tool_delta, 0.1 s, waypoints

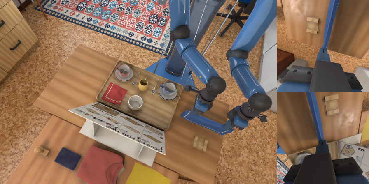R 334 798 260, -9 97 -21, -39 -23 -89, 2. L 498 795 190, -9 97 -21, 39 23 89, 2. Base. Camera 926, 6 91 42, 100 -7 0

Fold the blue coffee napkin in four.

R500525503496500500498 L499475504504500500498 B500499500
